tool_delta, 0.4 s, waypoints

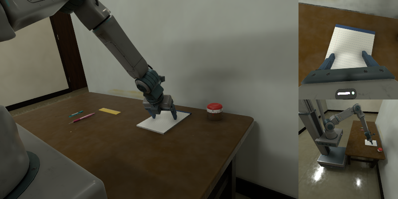R 22 330 754, 21 85 49, 92 0 -40, 88. Camera 807, -4 31 95, 99 13 0

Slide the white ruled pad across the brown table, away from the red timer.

R435501469500495500500
